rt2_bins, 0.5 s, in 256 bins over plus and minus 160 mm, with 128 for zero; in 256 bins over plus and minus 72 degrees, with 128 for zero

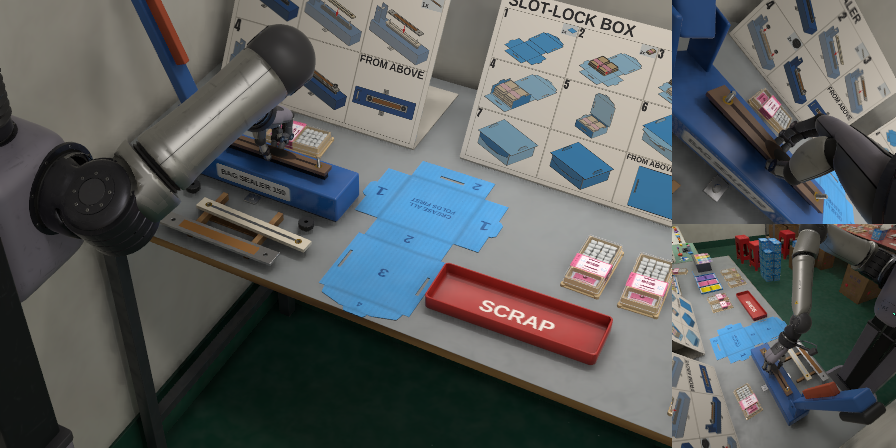R 541 -80 79, 0 0 -100, 100 0 0, 18, tips 13 25 104, 20 56 105, 5 56 105, -8 34 49. Camera -685 -938 1239, 64 39 -67, 49 -87 -3

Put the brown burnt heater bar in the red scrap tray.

0 128 128 134 128 128 128 243 128 128 128 128 128 128 128 128 128 128 129 127
